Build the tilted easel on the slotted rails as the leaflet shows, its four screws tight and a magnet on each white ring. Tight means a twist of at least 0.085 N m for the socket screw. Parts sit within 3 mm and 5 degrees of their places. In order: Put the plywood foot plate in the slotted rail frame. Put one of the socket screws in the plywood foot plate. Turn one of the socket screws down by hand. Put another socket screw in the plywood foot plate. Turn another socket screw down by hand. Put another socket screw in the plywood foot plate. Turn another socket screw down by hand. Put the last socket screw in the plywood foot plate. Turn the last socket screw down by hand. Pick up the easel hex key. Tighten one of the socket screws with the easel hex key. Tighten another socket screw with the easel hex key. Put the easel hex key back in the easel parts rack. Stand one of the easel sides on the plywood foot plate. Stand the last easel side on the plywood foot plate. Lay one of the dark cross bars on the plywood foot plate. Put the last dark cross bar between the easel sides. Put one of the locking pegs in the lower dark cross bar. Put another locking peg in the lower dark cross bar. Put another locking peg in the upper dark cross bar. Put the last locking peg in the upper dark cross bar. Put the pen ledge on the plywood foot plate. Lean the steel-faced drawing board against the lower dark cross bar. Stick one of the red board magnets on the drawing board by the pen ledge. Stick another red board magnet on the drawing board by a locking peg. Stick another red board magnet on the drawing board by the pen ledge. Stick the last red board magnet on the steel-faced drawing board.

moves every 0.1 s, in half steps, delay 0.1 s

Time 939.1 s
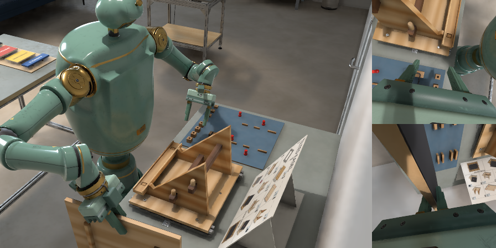C534 R468690412548587489536492593012e381660456 L514727584479586454409500542070e510712672

R497482532515484496500
R498480531515484494500
R498480531515486494500
R497480530515486494500
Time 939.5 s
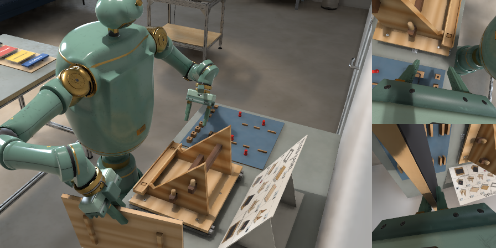C534 R467688419552585506523479595012e381660455 L514727584479586454409500542070e510712672

R494480532516486498500
R497480530516486495500
R497480530514484495500
R495480531510482497500
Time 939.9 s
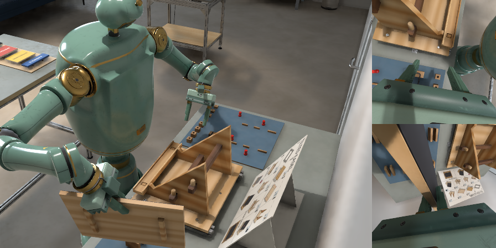C534 R467685425553582521512468594012e382661455 L514727584479586454409500542070e510712672

R495480531510482500500
R496480528510480500500
R497482527510480500500
R497482527510480500500
